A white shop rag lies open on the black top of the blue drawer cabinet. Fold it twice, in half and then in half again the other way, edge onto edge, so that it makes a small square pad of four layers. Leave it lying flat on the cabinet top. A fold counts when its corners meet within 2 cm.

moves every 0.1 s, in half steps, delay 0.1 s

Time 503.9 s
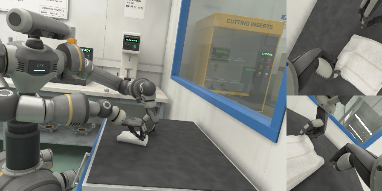C512 R508585448541591510588458521000t512537603i518544606m503542605r490542602l477544591e404550395 L515590482461591516416458533012t513475604i518451606m504450605r489451603l477448592e481553555

L504502499t500496500i500506499m500505500r500506500l500506500
L504502499t500495500i500507499m500505500r500506500l500506500
Lt500495500i500506498m500505500r500505499l500506500
Lt500494500m500506500l501505500
Lt500493500m500506500
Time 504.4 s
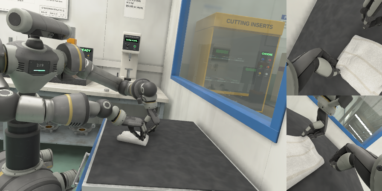C512 R508585448541591510588458521000t512537603i518544606m503542605r490542602l477544591e404550395 L516590482461591516416458533002t513472605i518458605m504456606r489460603l476457592e481554554

Lt501489497i499504499m500503498
Lt502475490i498512495m500508495
Lt505463480i497520490m501512493
Lt505461477i497523488m502512493
Lt506464479m501507496
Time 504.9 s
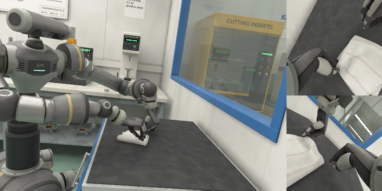C512 R508585448541591510588458521000t512537603i518544606m503542605r490542602l477544591e404550395 L516590482461591516416458533000t512467605i519456606m503464603r489462602l477460592e481554554

hold
hold
hold
hold
R500516502 L500498500
R500530502502500500500
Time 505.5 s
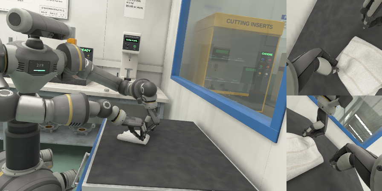C512 R508585448541591510588458521000t512537603i518544606m503542605r490542602l477544591e404550395 L516590482461591516416458533000t511466604i518456606m504465603r489462602l477460592e481554554

R501534504 L500496500498502500500
R503528507 L498494500
R502520511 L498494500500500500500
R501514508 L496494497
R501508506 L494496497500496500500
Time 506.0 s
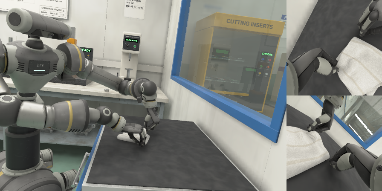C512 R508592449541591510588458520000t512537603i518544606m503542605r490542602l477544591e404554398 L516589482461591516416458534000t511466604i518456606m504465603r489462602l477460592e481553555

R501504504 L492498497500492500500
L493498495500488500500
R500500500 L491498492500488500500
Rt501512495i499492497m501497498r500496500l500496500 L489500492500486500500e502498498
Rt503522489i499486494m501494497 L489500494500486500500
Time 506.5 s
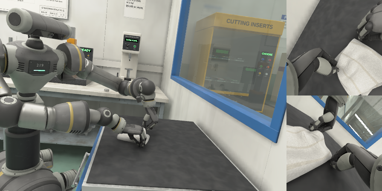C512 R509594450541591510588458520000t512537603i518544606m503542605r490542602l477544591e404555399 L514588480460591512413458527000t511466604i518456606m504465603r489462602l477460592e481554554

Rt504526486i498484492m501493496 L491500494500486500500
L493502495500488500500
Rt503517490i495492495 L496502497500492500500
Ri497491496m500494497
Rt503514492
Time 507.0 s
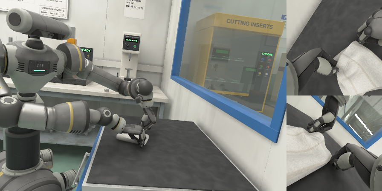C512 R509594450541591510588458520000t513549599i519538603m504541604r490538602l477540592e404555399 L511589479459591508411458517000t511466604i518456606m504465603r489462602l477460592e482554553

Ri496492496r500501500l500501500
Rt502506497i498494496m501496498r500504500l500504500
Rt501498502i499499499m501499500
Rt499489506i498505501m500501501 Lt506466480l499500500
Ri499504500 L498500500500502502500t504478489i498513494m500497500r499493502l497494501
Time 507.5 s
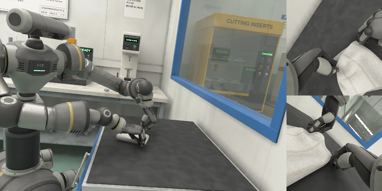C512 R509594450541591510588458520000t513549599i520538603m504540604r490541602l477542591e404555399 L511589479459591508411458517000t511466604i518456606m504465603r489462602l477460592e482554553

Ri500502500 L496498497t502501498i499494499m499480503r499482502l497482502
Rt499491503 L499498496502502502500t501521501i499479500m499469504r500472500l499475500
Rt498488503i501501501 L501498496502502502500t501528501i499480499m499473503r499477499l502477499
Rt499498501i500497500m500498500r500496500l500496500 L500498498500504502500t501527501i499479498m500481500r501487499
Rt501508496i498492498m501495498 L500498498500504502500t500511499m500488497r501494499l502493499
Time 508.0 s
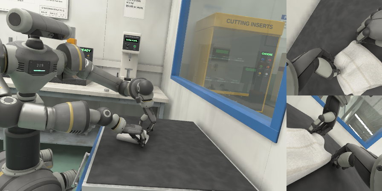C512 R509594450541591510588458520000t512548601i520541603m503540605r490542602l477544592e404555399 L511588478457590509412457518027t512479605i518440606m503439607r488437603l475437593e482555552

Rt503518489i497487494m501493496 L502498498t500502500i500496500m500496499
R500500500i497487494 L503498496500502502500t500498500i500502501r501499500
Ri497488494 L501498496500504502500m500502501
Ri500488494 L500496498
Rt505514491i500488494 L502498498502502502500m500501500
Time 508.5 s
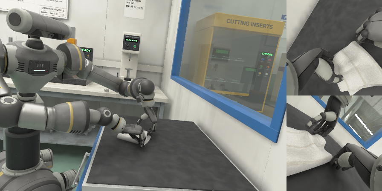C512 R509594450541591510588458520000t511551599i516538603m504535601r490538602l477540592e404555399 L511588478456589510413455521046t513489605i517431606m503431605r490432602l477431592e482555551

Rt503502499i501495497m500503502r500503500l500502500 L502498498502502502500
Rt502497502i502498498m499505502r500504500l500504500 L500498498502504502500
Rt501493504i502500499m499506503 L500496498
Rt499488505i501503500m499506503 L502498498500502500500
Rt499489504 L502498498500502502500
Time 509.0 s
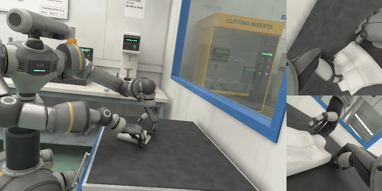C512 R509593450541591510588458520000t512550600i519538603m504536602r490542602l477543591e404555399 L512587477455588512414453523044t513489604i517432606m503432605r490432602l477431592e483555550

Rt499496502i499499499m499502502r500496500l500496500 L502502498500502502500
Rt501507497i498493497m500499500 L500506500
Rt503516490i498488495m500497499 L500508500
Rt503516490l501499500 L500508500
Ri498490496m501496499
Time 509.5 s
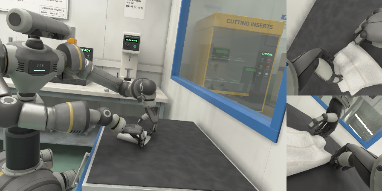C512 R509593450541591510588458520000t512552600i519537602m503537602r489539602l476540592e404555399 L512588477455588513415453524044t513489604i517432606m503432605r490432602l477431592e483555549

Ri500489495
Rt506512492 L500500500
Rt503490505i502501500m500505502r500504500l500504500
Rt502486506i502503500m500506502
Rt501485506i502503500m499507502
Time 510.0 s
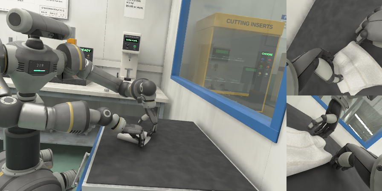C512 R509593450541591510588458520000t510553599i517538603m503535602r490539602l477540592e404555399 L512588477455588513415453524044t513489604i517432606m503432605r490432602l477431592e483555549

Rt500484506i502503500m499507503
Rt499484505i501503500
Rt499486505i501503500m499506503
Rt498487504
Rt498491504i501501500m499505502
L500504500
Ri502501501 L498510498
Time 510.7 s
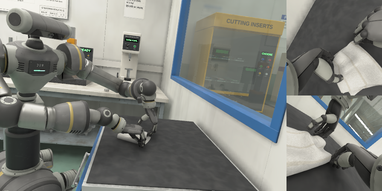C512 R509593450541591510588458520000t512549601i519539601m503537602r490542602l477544592e404555399 L512588477455588513415453524044t513489604i517432606m503432605r490432602l477431592e483555549

Rt497489504i502502502m499505503 L498512498
Rt498498500i500498500m500501502r500496500l500496500 L500510498500500498500
Rt500510495i498493497m500498500 L500510498
Rt502519489i497488495m501495499 L498510500
Ri497490496m501495498
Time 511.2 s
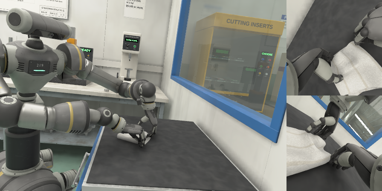C512 R509593450541591510588458520000t513550601i521538602m503537603r489540603l476541592e404555399 L512590477456589513415454524043t513489604i517434605m503432605r490432602l477431592e482556549

Rt503514492 Li501496500
Ri500488494
Rt505511493i501489495 Li501495500
Rt502480507i503506504m499508504r500504500l500504500 L498506500
Rt501480506i503506503m498509503 Li501494500m500498501
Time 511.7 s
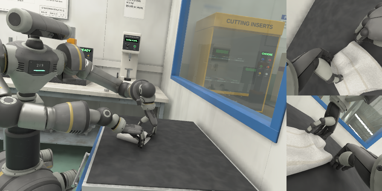C512 R508594450541591510588458520000t510556598i516537602m504534601r490538602l477540592e404556399 L512591477456589512414454524042t513489604i517435605m503433605r490432602l477431592e482556550

hold
R500498498t500487505i500498499m498506503r500501500l500501500 Li501493500
R501488494498500500500t501483507i500503501m498509505r500504500l499504501
R501478492t501475508i500512502m498516505r500510500l499509501 Li501493501m500497501
R503468496506502501500t501470507i500517501m498521504r500513500l499513500 Li501492501
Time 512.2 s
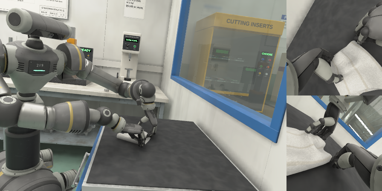C512 R508592450541591510588458521000t511552598i519539605m504535601r490542602l477544592e404555398 L512591476456589513414454524043t513489604i518434605m503433605r490432602l477431592e482556549

R509464506512504502500i501516500m499520504r500509500l500510500
R522464524514506502500t499470508i501515499m499519505r500507500
R532470538514508502500t499470510i502518502r500504500l501504500 Li501492500
R529488544516508503500t498471510i502519505m499516507
R519504540516508503500t497471509i503518506m499515507e520508534 Li500491500m500498500
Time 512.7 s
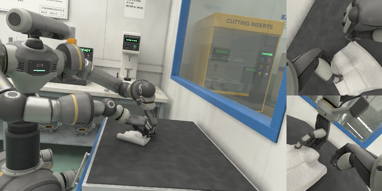C512 R512583454540590517590458513000t512550596i518539599m504539597r489556602l476557592e408551401 L512590476456589512414454524043t513489604i518434605m504432606r490432602l477431592e482556549

R515514531514508502500e516502525
R510516522510506502500i504518506
R506514511t496471508i504518507 L500506500
R503510505t496471507 Li500491500
Rt495471507i504518507m498515506
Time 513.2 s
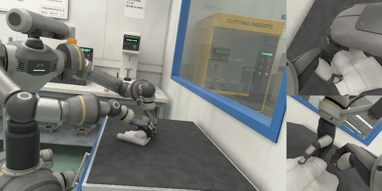C512 R516586462539589524591459503000t513549596i518539599m504539597r489557602l477559592e411553407 L512590476456589512414454524044t513489604i518433605m504432605r490432602l477431592e482556549

Ri505519507
Rt494473507i504516506 Li500491500
Rt498489502i500505502m500508504
Rt501497501i498501500m500504503 L500508502
Ri498499499m501503502
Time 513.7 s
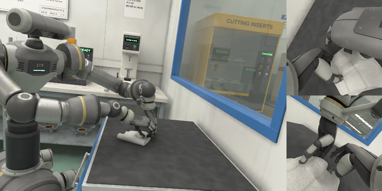C512 R516586462540589524591459503024t508520603i523559607m502555604r489557602l477559592e411554408 L512590476456589512414454524044t513489604i518433605m504431605r490432602l477431592e482556549

R502502498t502501501i498499499 Li501491501m499500500
Rt502501500
Rt502501500i498500499 L500508502502500502500
Li500490500m500501500
L498508500m501501500
Ri499500500
